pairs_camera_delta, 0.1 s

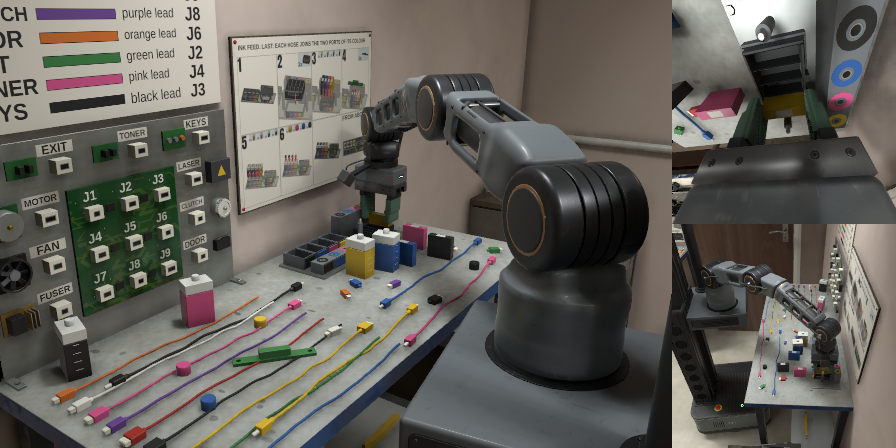R 92 -23 1319, 1 95 31, -81 -18 56, 47. Base. Camera 1301, 0 -95 -32

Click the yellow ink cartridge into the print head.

position x=-1 y=-1 z=+0 grip=+14 | base forward=+0 left=+0 turn_left=+0.0
